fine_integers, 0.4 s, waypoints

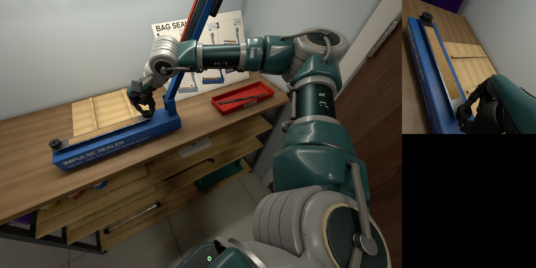R 551 -160 98, 0 0 -100, 87 49 0, 10, tips 15 29 124, 16 65 125, 7 43 71, -10 40 63, -21 39 57. Base. Camera 114 -52 471, 51 -40 -77, -62 -79 0
55123,-15996,9838,15840,27106,8,969,1502,2948,12389,1572,6510,12487,666,4324,7112,-984,3986,6309,-2073,3902,5676,0,0,0

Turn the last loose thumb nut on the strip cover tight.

55037,-15933,9982,22095,22366,2,12,1894,6404,10836,2160,3108,10831,673,4332,6612,-980,3982,5912,-2067,3906,5394,7,-10,1
